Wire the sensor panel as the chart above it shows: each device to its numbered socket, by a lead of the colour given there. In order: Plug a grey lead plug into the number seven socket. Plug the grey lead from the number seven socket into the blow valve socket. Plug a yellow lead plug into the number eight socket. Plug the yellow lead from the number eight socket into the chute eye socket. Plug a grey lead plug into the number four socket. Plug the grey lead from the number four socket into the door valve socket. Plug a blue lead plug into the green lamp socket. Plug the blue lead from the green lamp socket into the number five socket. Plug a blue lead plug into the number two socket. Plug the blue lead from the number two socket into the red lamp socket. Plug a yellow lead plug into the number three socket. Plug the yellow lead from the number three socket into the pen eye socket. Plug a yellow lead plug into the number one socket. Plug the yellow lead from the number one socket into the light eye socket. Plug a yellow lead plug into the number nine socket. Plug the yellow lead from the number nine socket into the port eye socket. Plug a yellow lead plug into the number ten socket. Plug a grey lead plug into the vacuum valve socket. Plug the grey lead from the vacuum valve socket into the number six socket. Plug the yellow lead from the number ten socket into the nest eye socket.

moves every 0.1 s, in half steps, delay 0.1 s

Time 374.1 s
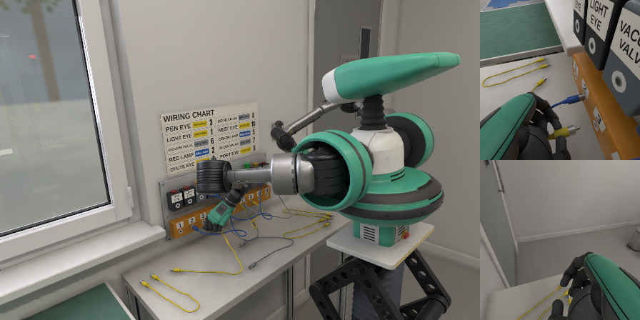C515 R558598569494584553599501510010t517529606i517565608m506543574r490540566l479539559e609526555 L464646521476588541564482575001t517466606i518443608m506455563r490457556l478458551e478567445

L494502508
hold
hold
L500498500
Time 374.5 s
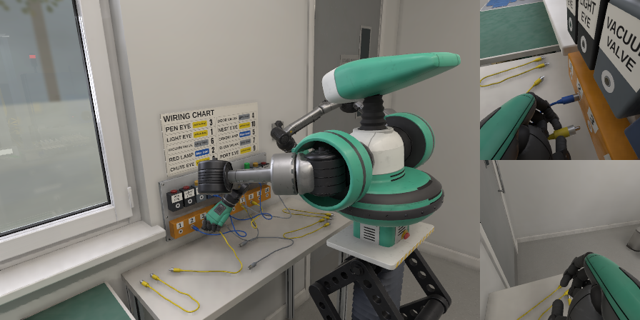C515 R558598569494584553599501510010t517529606i517565608m506543574r490540566l479539559e609526555 L462647522476588541564482575001t517466606i518443608m506455563r490457556l478458551e479568446

hold
hold
L500500500
hold
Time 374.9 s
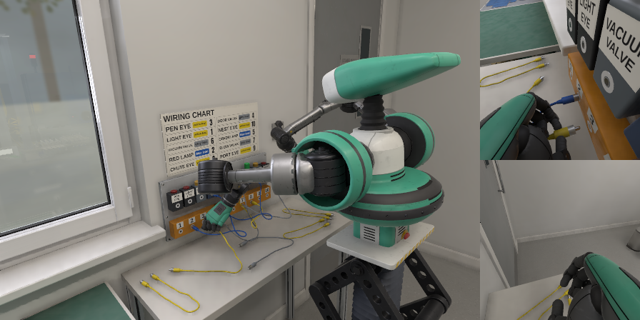C515 R558598569494584553599501510010t517529606i517565608m506543574r490540566l479539559e609526555 L462647522476588541564482575001t517466606i518443608m506455563r490457556l478458551e479568446

hold
hold
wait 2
L500500502
hold
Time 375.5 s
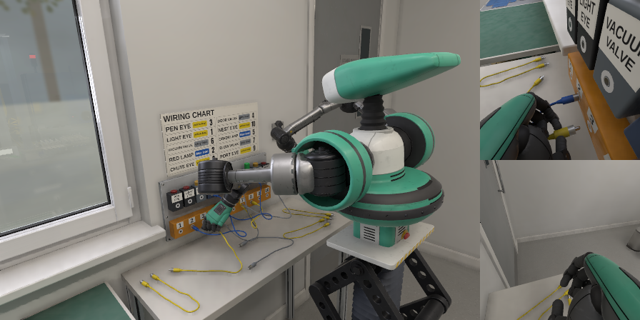C515 R558598569494584553599501510010t517529606i517565608m506543574r490540566l479539559e609526555 L462647522476588541564482575001t517466606i518443608m506455563r490457556l478458551e479568446

L498500502500502500500
L496500502500504500500t500486492
L494500502500504500500
L496500502500504500500
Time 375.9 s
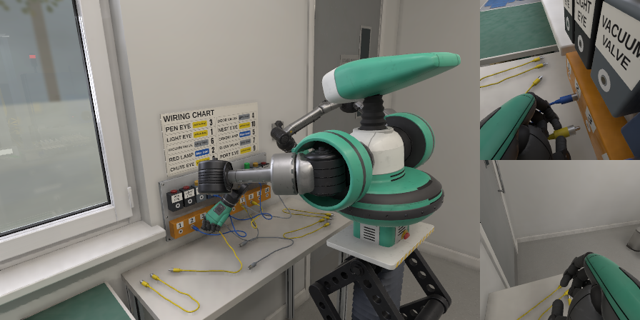C515 R558598569494584553599501510010t517529606i517565608m506543574r490540566l479539559e609526555 L462647523477588542565482574001t517466606i518443608m506455563r490457556l478458551e479568446

L496498504500504500500
L496498504500504500500
L496500504500504500500
L496500504500504500500
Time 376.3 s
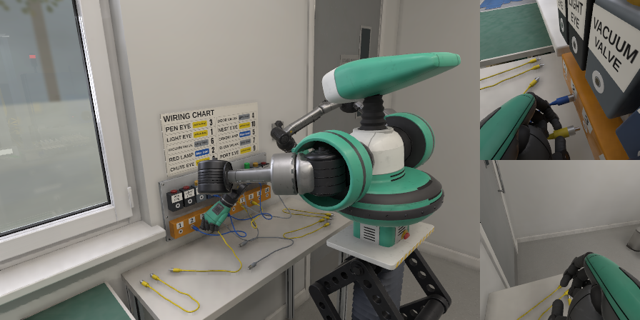C515 R558598569494584553599501510010t517529606i517565608m506543574r490540566l479539559e609526555 L461647524478588542567482572001t516466606i518443608m506455563r490457556l478458551e479568446

L496500504
L496500504
L498500504
L498500506
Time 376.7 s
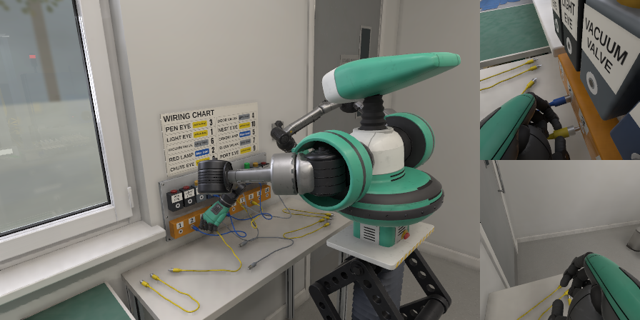C515 R558598569494584553599501510010t517529606i517565608m506543574r490540566l479539559e609526555 L459647525479588543569482571001t516466606i518443608m506455563r490457556l478458551e479568446

L498500504
L498500504
L496500502
L496500504
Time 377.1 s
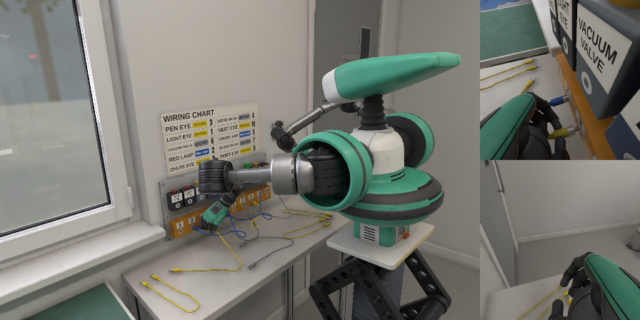C515 R558598569494584553599501510010t517529606i517565608m506543574r490540566l479539559e609526555 L459648525479588543569482571001t516466606i518443608m506455563r490457556l478458551e479568447

hold
L500500500
hold
hold
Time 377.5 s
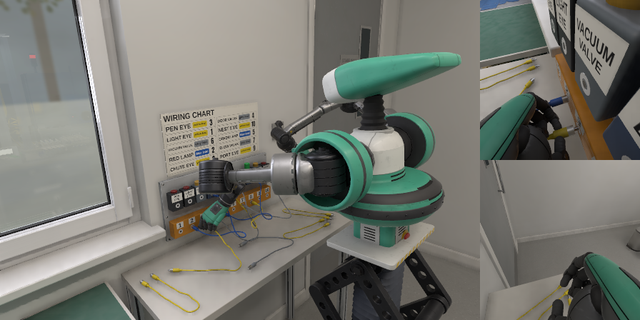C515 R558598569494584553599501510010t517529606i517565608m506543574r490540566l479539559e609526555 L459648526479588543569482570001t516466606i518443608m506455563r490457556l478458551e479568447

hold
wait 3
Lt503480488i504519487
L500500502t504479486i505521485
L498500504t504478486
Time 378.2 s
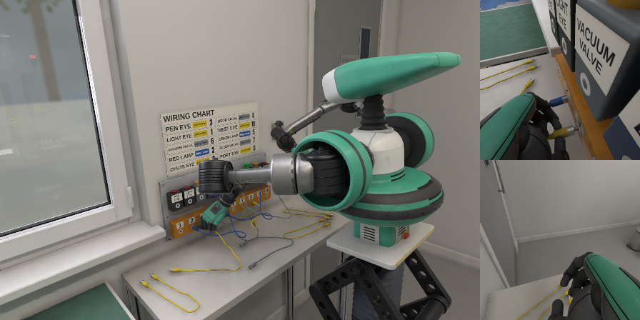C515 R558598569494584553599501510010t517529606i517565608m506543574r490540566l479539559e609526555 L459648526479588543569482570001t516465606i519443608m506455563r490457556l478458551e479568447

hold
L496498504
L494498506
hold
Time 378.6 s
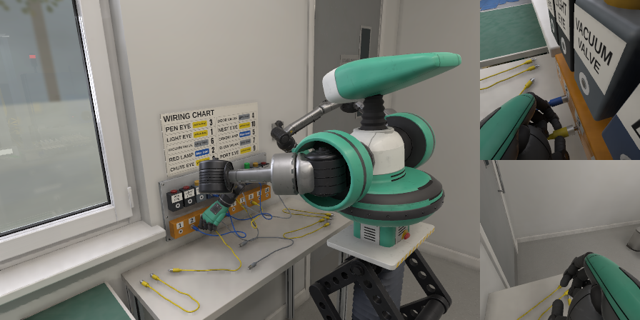C515 R558598569494584553599501510010t517529606i517565608m506543574r490540566l479539559e609526555 L459648526479588543569482570001t516465606i518443608m506455563r490457556l478458551e479568447

L494500506
L494500508
L492498508
L492498508
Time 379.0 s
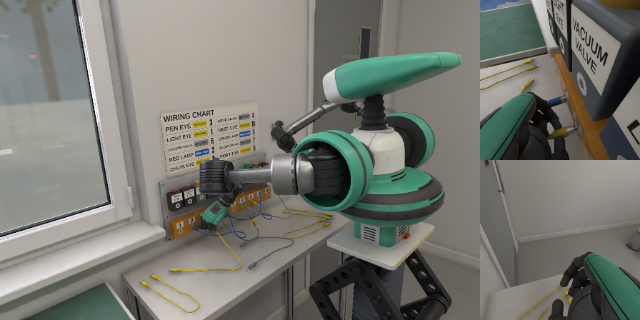C515 R558598569494584553599501510010t517529606i517565608m506543574r490540566l479539559e609526555 L458648526479588543569482571001t516465606i518443608m506455563r490457556l478458551e479568447

L492498508
L491498510
hold
L491498510
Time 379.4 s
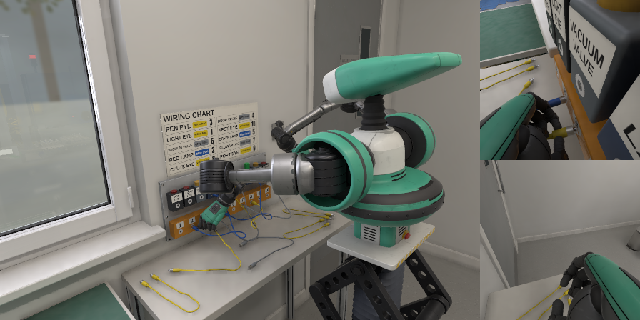C515 R559598569494584553599501510010t517529606i517565608m506543574r490540566l479539559e609526555 L458648526479588543569482571001t514465606i518443608m506455563r490457556l478458551e479568448

L489498511
hold
L489498513
hold
L489498513
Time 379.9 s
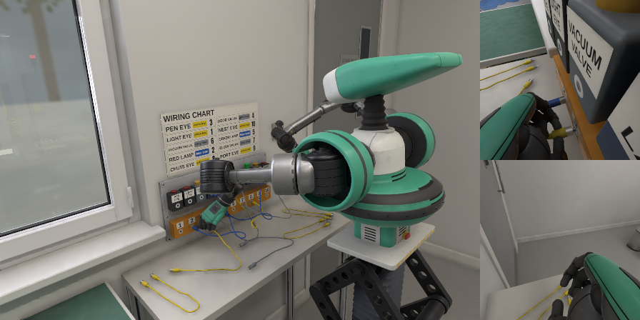C515 R559598569494584553599501510010t517529606i517565608m506543574r490540566l479539559e609526555 L458648526479588542569482571000t514465606i518443608m506455563r490457556l478458551e480568448

hold
L498502502
L498500502
hold
hold
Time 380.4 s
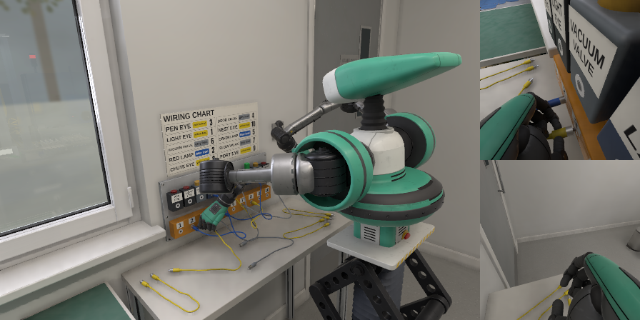C515 R558598569494584553599501510010t517529606i517565608m506543574r490540566l479539559e609526555 L458648526479588543569482571000t514465606i518443608m506455563r490457556l478458551e479568448

hold
hold
L498498506
L498496506
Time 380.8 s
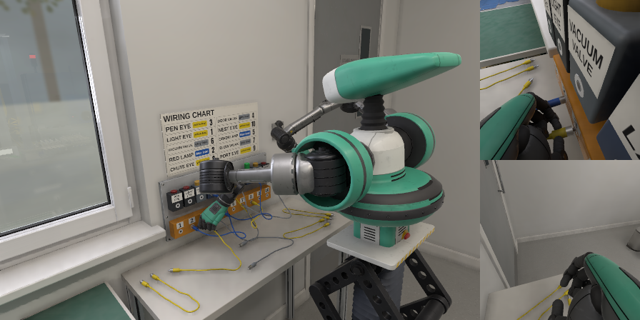C515 R558598569494584553599501510010t517529606i517565608m506543574r490540566l479539559e609526555 L458648526479588543569482571000t514465606i518443608m506455563r490457556l478458551e479568448

L498494506
L498494506
L498494506
L498494508
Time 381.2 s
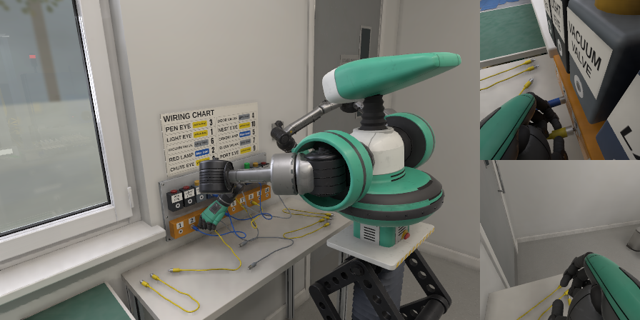C515 R558598569494584553599501510010t517529606i517565608m506543574r490540566l479539559e609526555 L458647526479588542568482571001t514465606i518443608m506455563r490457556l478458551e479568448

hold
hold
L495494510
hold
hold
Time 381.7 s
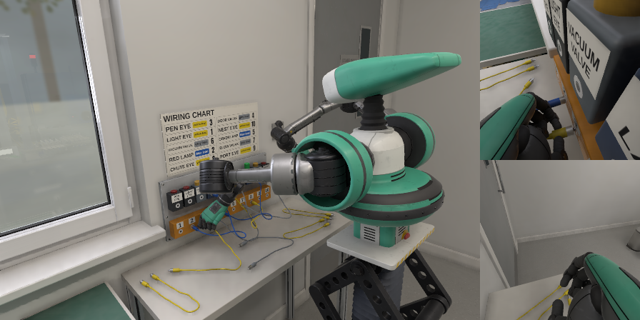C515 R558598569494584553599501510010t517529606i517565608m506543574r490540566l479539559e609526555 L458647527479588542568482571001t514465606i518443608m506455563r490457556l478458551e480568448

L495496512
L493494512
L493494514
L491496514
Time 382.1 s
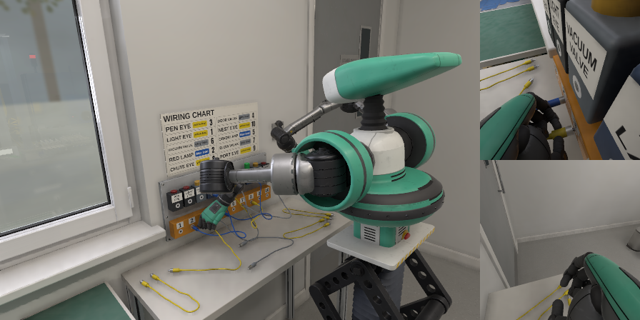C515 R558598569494584553599501510010t517529606i517565608m506543574r490540566l479539559e609526555 L458647527479588542568482571000t514464606i518443608m506455563r490457556l478458551e480568448

L493496514
L493496512
L491496512
L489496513
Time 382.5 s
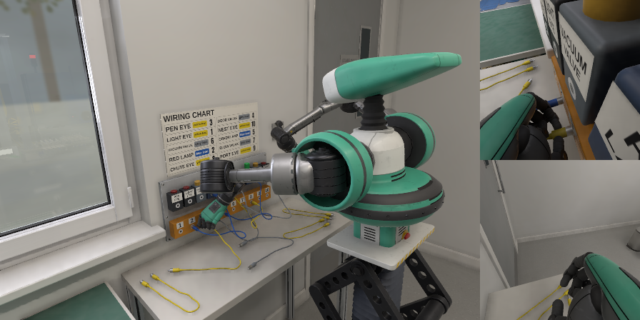C515 R558598569494584553599501510010t517529606i517565608m506543574r490540566l479539559e609526555 L457647527479588542568482571000t514464606i518443608m506455563r490457556l478458551e480568449

hold
hold
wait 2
L491496512
L493496510
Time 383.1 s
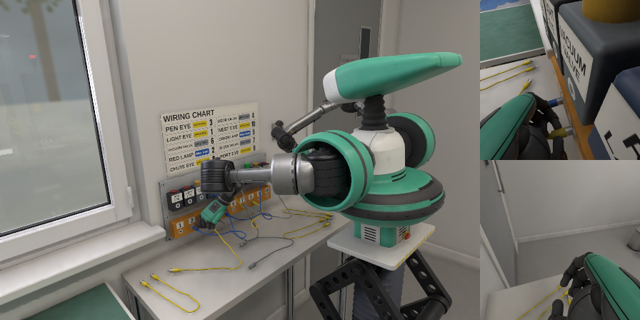C515 R559598569494584553599501510010t517529606i517565608m506543574r490540566l479539559e609526555 L457647528479588542568482571000t514464605i518443608m506455563r490457556l478458551e480568449

hold
L496498508
hold
L496498506
L498498506
L498498504
L500498504
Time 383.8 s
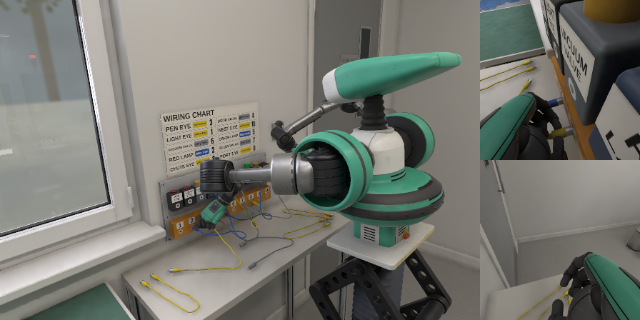C515 R558598569494584553599501510010t517529606i517565608m506543574r490540566l479539559e609526555 L457647527479588543568482571000t514464605i518443608m506455563r490457556l478458551e480568448

L500498502
L502498502
L502498500
hold
L504496498
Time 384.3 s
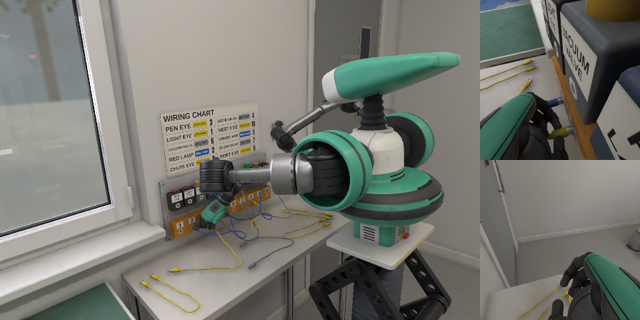C515 R558598569494584553599501510010t517529606i517565608m506543574r490540566l479539559e609526555 L458647527479588543568482571001t515465606i518443608m506455563r490457556l478458551e480568448

hold
hold
L504498498
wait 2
L502498500
hold
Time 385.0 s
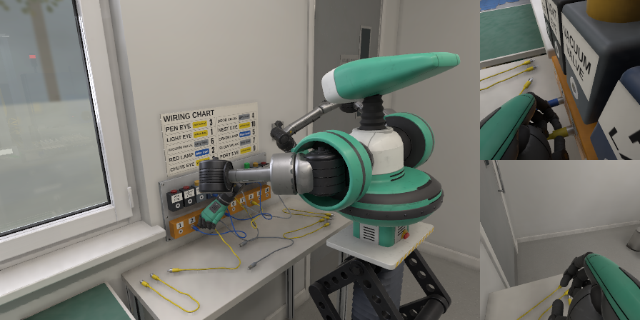C515 R558598569494584553599501510010t517529606i517565608m506543574r490540566l479539559e609526555 L458647527479588543569482571001t516465606i518443608m506455563r490457556l478458551e479568448

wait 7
L500498500t502485492i503515491
Lt501496498i501504498
Lt500501500i500499500
Lt500502500
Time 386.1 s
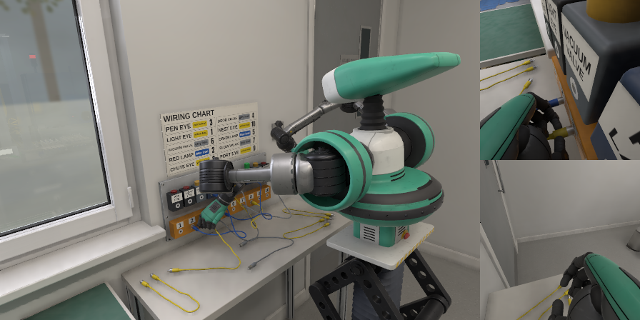C515 R558598569494584553599501510010t517529606i517565608m506543574r490540566l479539559e609526555 L458647527479588543569482571001t515465606i519442609m506455563r490457556l478458551e480568448

Lt500502500i499499500
Lt500503500i499498499
Lt500506500i499493499m500501503r500501502l500501501
Lt501505500m500500506r500500504l501502505
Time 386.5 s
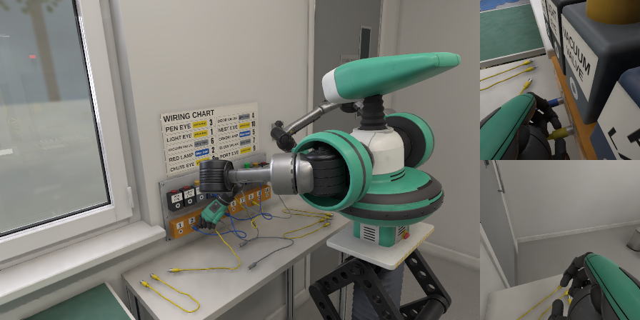C515 R558598569494584553599501510010t517529606i517565608m506543574r490540566l479539559e609526555 L458647527479588543569482570006t515468606i518439608m506455563r490457556l478458551e480568448

Lt502502500i500496499m500500506r500501504l500501503
Lm500500506r500503505l501502505
Li500501500m500501505r500503504l500501504
Lm500501504r500501504
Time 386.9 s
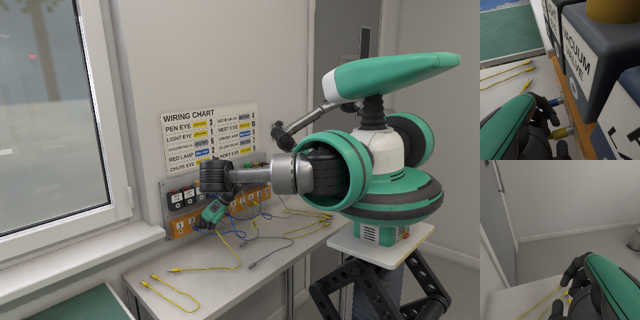C515 R558598569494584553599501510010t517529606i517565608m506543574r490540566l479539559e609526555 L458647527479588543569482570011t517472606i518434607m506456571r490459562l479460556e480568448

Lr500500502l500500502
Lr500500502
Lm500500501r500500502l501500501
L502498498t500501500i500499500
L504492496
L506486494
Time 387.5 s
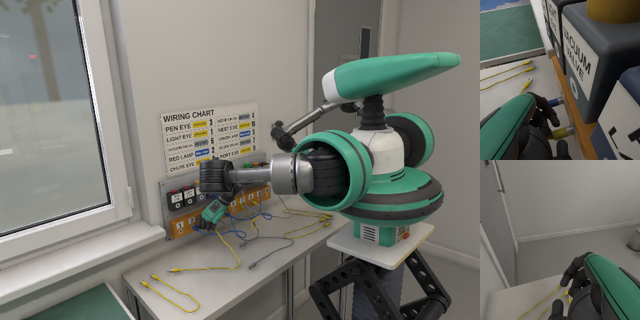C515 R558598569494584553599501510010t517529606i517565608m506543574r490540566l479539559e609526555 L458647527479588543569482570010t517471606i517435608m506457574r490460566l479461559e479568448

L506482492
L509480490
L509476490
L509474486
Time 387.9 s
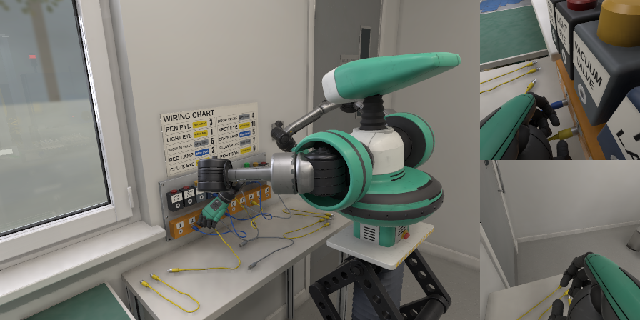C515 R558598569494584553599501510010t517529606i517565608m506543574r490540566l479539559e609526555 L459643526479588543569482571012t517472606i517434608m506457574r490460566l479461559e479566446

L507474480502498502500
L508478472504498504500
L502480464504496504500
L494482458504496502500
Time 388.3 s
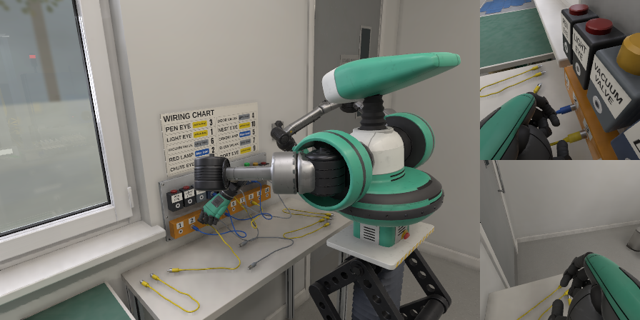C515 R558598569494584553599501510010t517529606i517565608m506543574r490540566l479539559e609526555 L461638522477587544568482571012t517472606i517434608m506457574r490460566l479461559e477564441

L491486453502496502500
L487490451502496504500
L483490453504496504500
L480492457504496504500
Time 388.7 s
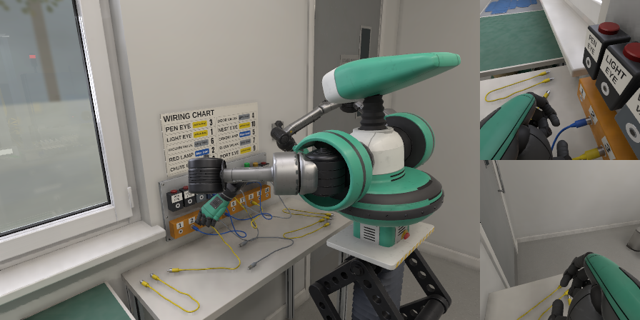C515 R558598569494584553599501510010t517529606i517565608m506543574r490540566l479539559e609526555 L459635512473585545567483572012t517472606i517434608m506457574r490460566l479461559e475562432

L480496461502492504500
L480500465498488502500
L478504467496484502500
L476508465496480504500
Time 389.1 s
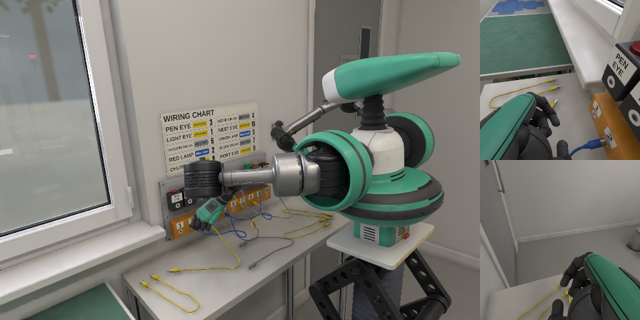C515 R558598569494584553599501510010t517529606i517565608m506543574r490540566l479539559e609526555 L455634503469584545563483576012t517472606i517434608m506457574r490460566l479461559e474562424

L476510465496480504500
L474512464496480502500
L472516464496480502500
L474520464496480502500
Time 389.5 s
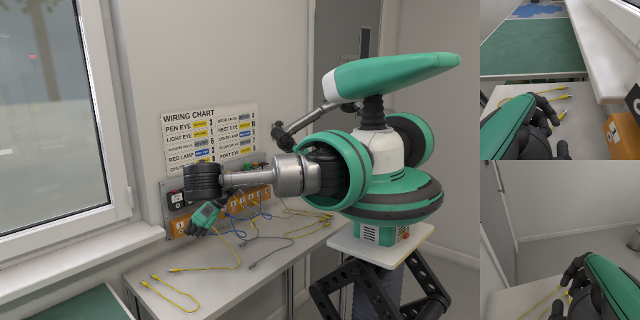C515 R558598569494584553599501510010t517529606i517565608m506543574r490540566l479539559e609526555 L449636495461584537552487585012t517472606i517434608m506457574r490460566l479461559e474563422

L476520467496480502500
L476522469496482502500
L476522473496482502500
L477522477496480504500e501504514
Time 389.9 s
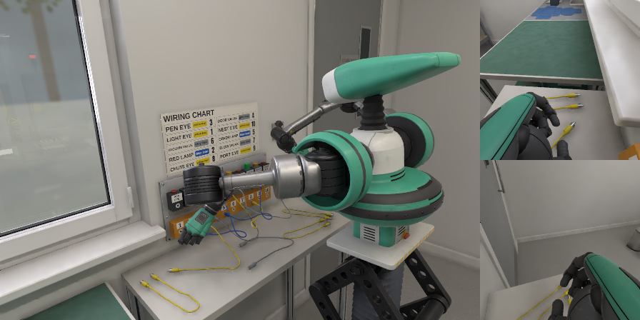C515 R558598569494584553599501510010t517529606i517565608m506543574r490540566l479539559e609526555 L443640488456585529539490591012t517472606i517434608m506457574r490460566l479461559e474565422

L481522481496480504500
L483524483496482502500
L485530487494482500500
L487534489494484500500
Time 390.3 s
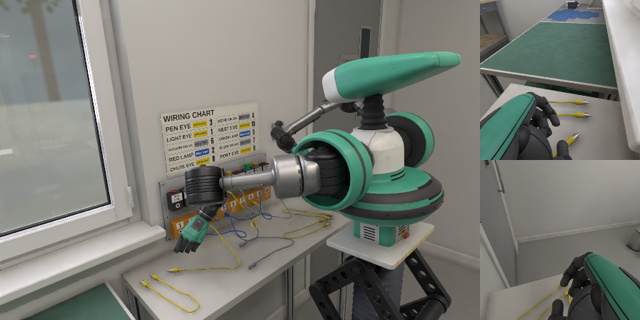C515 R558598569494584553599501510010t517529606i517565608m506543574r490540566l479539559e609526555 L438646483451585519526493596012t517472606i517434608m506457574r490460566l479461559e474567425

L486538493496484502500
L486540495496484502500
L488538497496486500500
L492532500496488500500
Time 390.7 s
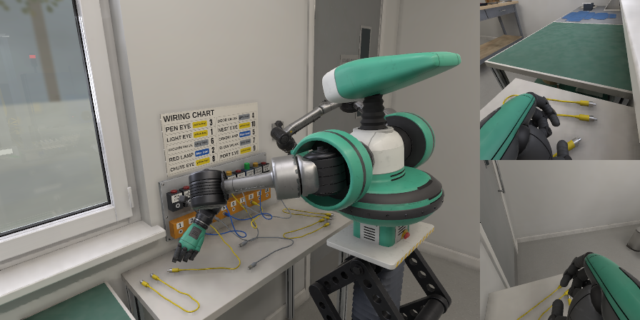C515 R558598569494584553599501510010t517529606i517565608m506543574r490540566l479539559e609526555 L435654481448585510514497599012t517472606i517434608m506457574r490460566l479461559e476572432

L494526502498490500500
L496522502498492502500
L496518502
L498514500500498500500
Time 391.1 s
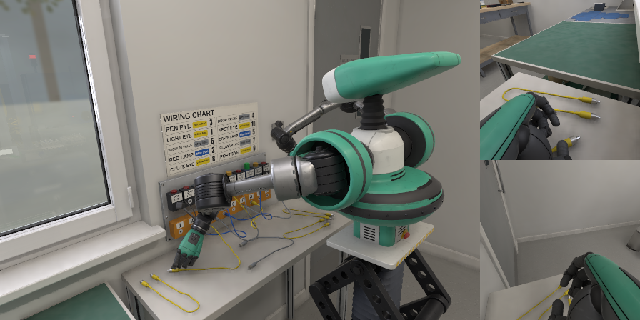C515 R558598569494584553599501510010t517529606i517565608m506543574r490540566l479539559e609526555 L434660481447585503506499600012t517472606i517434608m506457574r490460566l479461559e478576437

L500506500500498500500
L500500500
hold
hold
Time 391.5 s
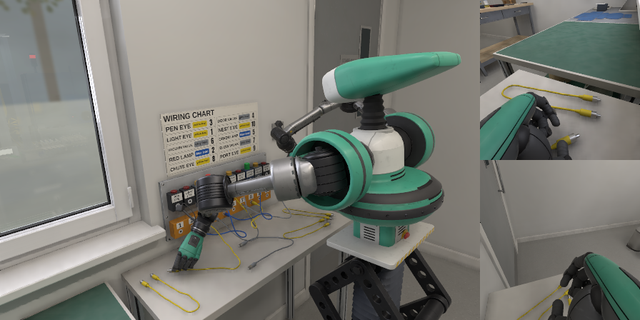C515 R558598569494584553599501510010t517529606i517565608m506543574r490540566l479539559e609526555 L433662481447585502504500600012t517472606i517434608m506457574r490460566l479461559e478577439

hold
L500502500
hold
L500504502
L498506502
L498508502
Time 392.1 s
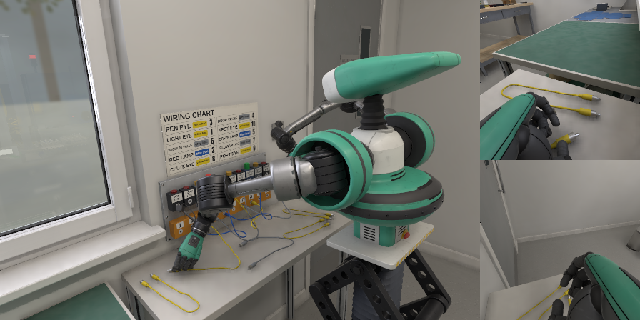C515 R558598569494584553599501510010t517529606i517565608m506543574r490540566l479539559e609526555 L433663481447585502504500600012t517472606i517434608m506457574r490460566l479461559e479578439

L498510502500500498500
L498510502
L498508500
L498508500
